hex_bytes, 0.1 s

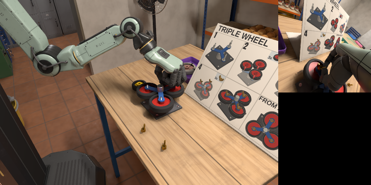R 85 454 676, 6 100 -3, 86 -7 -50, 0, tips 22 45 128, 25 63 130, 8 54 75, -14 51 67. Camera 1377, -5 57 82, 100 9 0

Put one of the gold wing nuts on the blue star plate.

8087F4819800800800FF0800800800800800800800800800800800800
